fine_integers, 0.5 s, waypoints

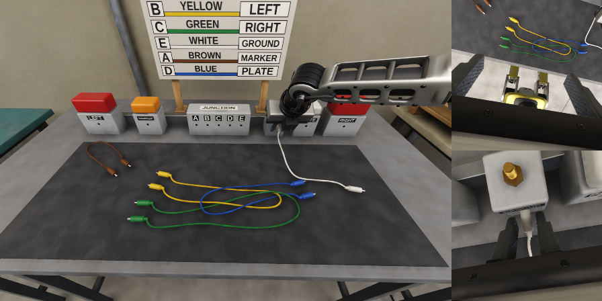R 588 -162 52, 50 0 -87, 0 -100 0, 26. L 431 107 430, 0 0 -100, 0 -100 0, 110. Base. Head 0 43. Camera 123 0 386, 73 0 -68, 0 -100 0
58835,-16224,5173,-30323,-59,-8081,2555,43073,10674,43003,31409,27,22,11000,0,0,0,8,7494

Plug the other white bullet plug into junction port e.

58320,-16220,6286,-30328,-57,-8056,2356,43054,10684,43009,31408,27,21,11000,14,2,2,5,7490
